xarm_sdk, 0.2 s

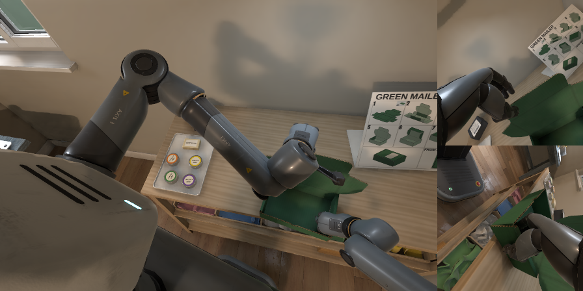R 421 -254 812, 49 -14 -86, -16 96 -25, 3, tips 19 40 122, 25 61 122, 6 58 123, -14 43 57. L 490 -100 1094, 23 2 -97, -97 -6 -23, 28, tips 17 -25 124, 26 -69 124, 6 -69 124, -13 -40 66. Base. Camera 112 -113 1649, 45 36 -82, 44 -89 -15
right.set_servo_cartesian([421.1, -254.4, 811.9, -164.1, 26.3, -163.1])
right.set_gripper_position(28)
right.move_thumb(18.6, 39.6, 122.4)
right.move_index(24.8, 60.9, 122.3)
right.move_middle(5.6, 57.7, 122.6)
right.move_ring(-13.6, 43.1, 56.9)
left.set_servo_cartesian([489.7, -100.1, 1094.2, -166.7, 0.3, -86.4])
left.set_gripper_position(249)
left.move_thumb(16.6, -24.6, 123.6)
left.move_index(25.6, -69.2, 124.2)
left.move_middle(5.6, -69.2, 124.4)
left.move_ring(-13.1, -40.2, 66.4)
base.move(0.0, 0.0, 0.0)

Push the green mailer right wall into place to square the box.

right.set_servo_cartesian([420.2, -257.6, 804.7, -163.7, 25.6, -163.1])
right.set_gripper_position(0)
right.move_thumb(23.0, 75.1, 102.2)
right.move_index(24.0, 46.9, 117.0)
right.move_middle(5.6, 41.9, 114.2)
right.move_ring(-13.6, 42.5, 57.6)
left.set_servo_cartesian([500.6, -98.0, 1079.5, -166.7, 0.4, -86.4])
left.set_gripper_position(251)
left.move_thumb(16.7, -24.6, 123.7)
left.move_index(25.1, -69.4, 124.3)
left.move_middle(5.6, -69.8, 124.5)
left.move_ring(-13.2, -40.2, 66.9)
